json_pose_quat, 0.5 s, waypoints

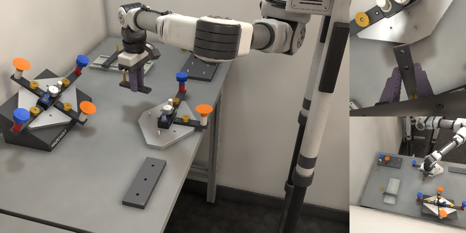R 648 105 957, 0 0 -100, 22 98 0, 23. Base. Camera 214 1105 1573, 25 -79 -56, -96 -29 -1
{"arm": {"position": [0.648, 0.105, 0.957], "rotation": [0.001, 0.109, 0.994, -0.001], "gripper": 0.023}, "base": [0.000, 0.000, 0.000]}

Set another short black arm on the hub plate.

{"arm": {"position": [0.604, 0.148, 0.948], "rotation": [0.001, -0.008, 1.000, -0.001], "gripper": 0.000}}
